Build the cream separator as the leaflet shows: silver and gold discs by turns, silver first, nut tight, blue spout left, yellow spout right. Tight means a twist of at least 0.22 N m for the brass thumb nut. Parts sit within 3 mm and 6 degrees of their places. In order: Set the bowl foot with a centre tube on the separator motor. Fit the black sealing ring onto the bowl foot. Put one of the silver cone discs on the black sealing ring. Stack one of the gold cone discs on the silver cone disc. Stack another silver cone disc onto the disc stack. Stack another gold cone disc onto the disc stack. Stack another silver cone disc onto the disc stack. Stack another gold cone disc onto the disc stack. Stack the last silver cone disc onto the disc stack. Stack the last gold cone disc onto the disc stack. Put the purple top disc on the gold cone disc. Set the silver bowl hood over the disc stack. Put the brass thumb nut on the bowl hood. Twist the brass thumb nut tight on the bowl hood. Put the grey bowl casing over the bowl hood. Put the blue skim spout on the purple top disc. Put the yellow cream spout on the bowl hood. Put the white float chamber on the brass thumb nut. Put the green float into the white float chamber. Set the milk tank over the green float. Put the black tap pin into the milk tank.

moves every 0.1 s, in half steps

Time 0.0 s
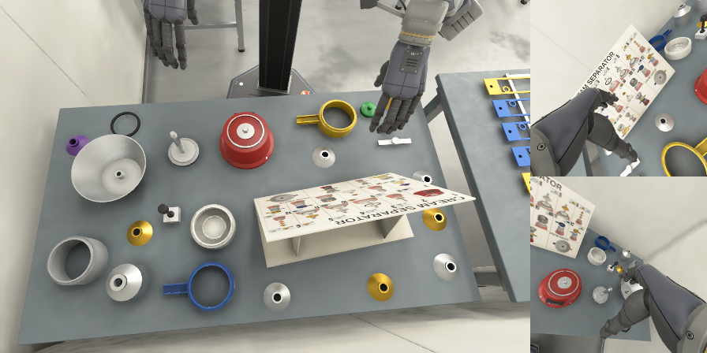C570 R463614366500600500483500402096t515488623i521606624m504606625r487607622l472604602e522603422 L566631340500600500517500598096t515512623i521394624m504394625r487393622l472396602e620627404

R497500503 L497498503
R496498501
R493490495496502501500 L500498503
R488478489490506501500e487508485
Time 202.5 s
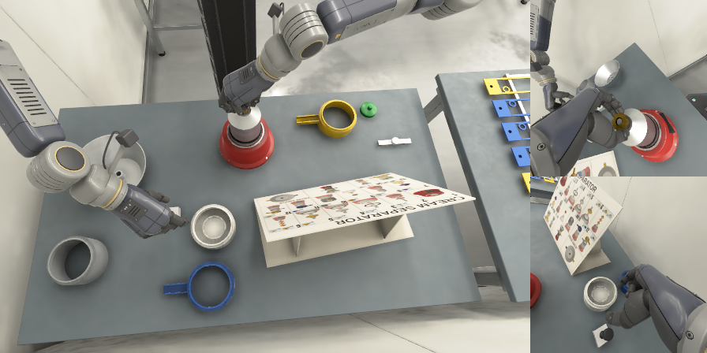C570 R454654286519596520572501431034t515513625i515581626m506543574r490540566l478539560e381576349 L491643348501600500600499509029t516475624i523432625m505431625r490460561l479461556e589591378

L500500503501590501500t499482495i499507498m501510497r500500497l500500498
L500500506501596501500t499484496i499506499m500509498l500500498
L500500506501602501500t499485496i499505499m500508498r500499497l500499498
L500500506501606501500l500499498
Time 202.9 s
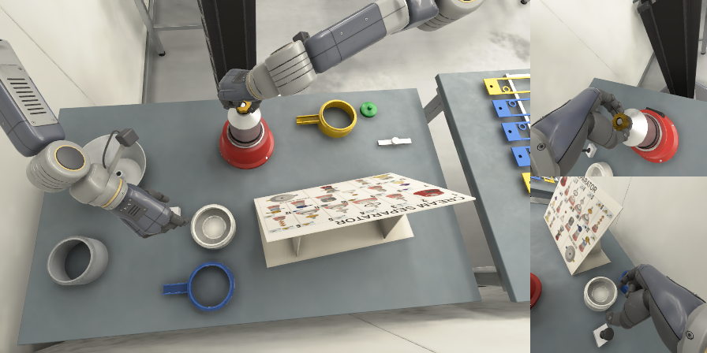C570 R454654286519596520572501431034t515513625i515581626m506543574r490540566l478539560e381576349 L491643348500600500580500439030t516475624i523432625m506431625r490460558l479460553e580585365

L500500506500606500500t499486497i500504499m500507498r500499498e413476438
L501500507500606500500t498487497r500499498l500499499
L503500506501606499500l500499499e402468451
L503500506500606497500t498488497r500499499
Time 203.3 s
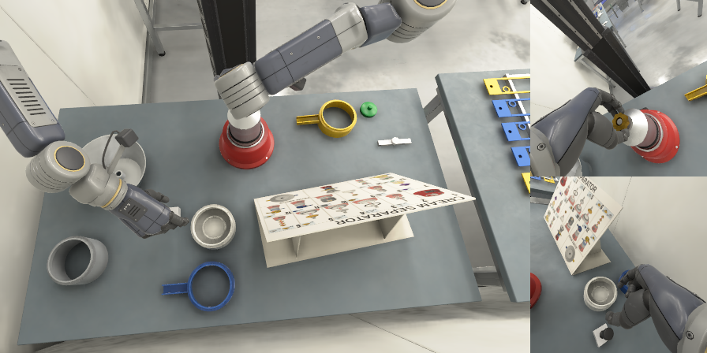C570 R454654286519596520572501431034t515513625i515581626m506543574r490540566l478539560e381576350 L491643348499600500512500401030t515476624i524432625m506431625r490458556l478459551e561579353

L503500506499604499500i499503499m500506498r499498499e407470471
L503500506501574499500
L504500504500532497500
Lt498487497i499505499m500507497
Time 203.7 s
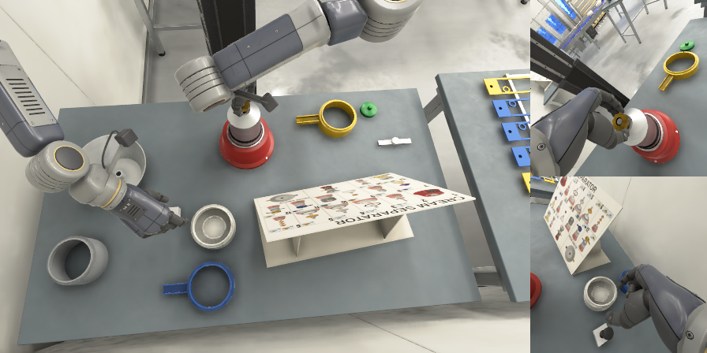C570 R454654286519596520572500431034t515513625i515581626m506543574r490540566l478539560e381576349 L491643348500600500469500405030t515476624i523431625m506430625r490457556l478459551e548575349

Lt498489498i500504500m501507498
Lt498490498i500503500m501506498
hold
hold
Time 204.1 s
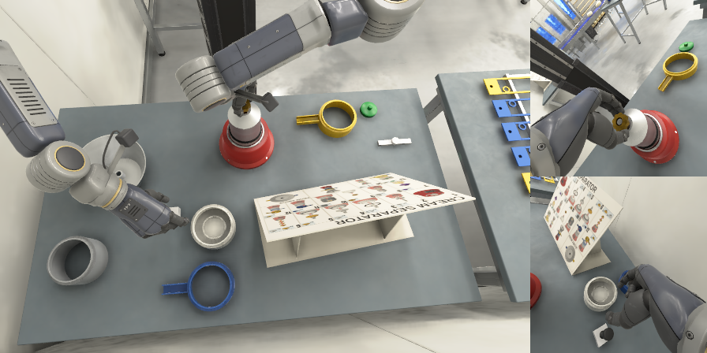C570 R454654286519596520572501431034t515513625i515581626m506543574r490540566l478539560e381576349 L491643348500600500469500405030t515476624i524432625m507430625r490457556l478459551e548575349

L501500504500496500500t499493499i500501500m500503499
L501500504500484500500t500498500m500501500
L501500504500448500500t500501500i500499500m500499500
L501500504500412500500t500502500i500497500m500498500e572524521
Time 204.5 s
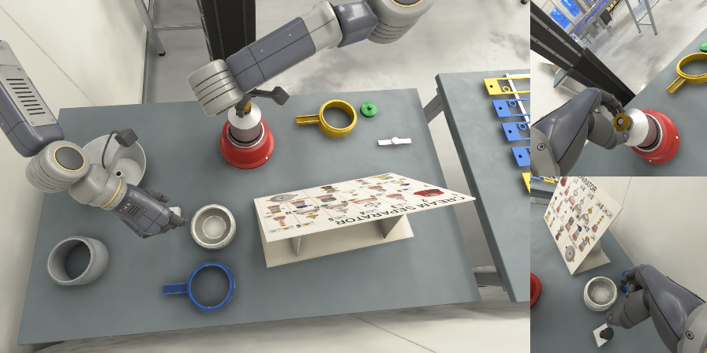C570 R454654286519596520572500431034t515513625i515581626m506543574r490540566l478539560e381576349 L491643348500600500497500400034t514479625i524431625m507430625r490457556l478459551e552577350

L501500504500398500500t501502500i500497500m500497500
L504500504499394501500t501501500e595528541
L503498503499392501500
L500498503500394500500e591526560
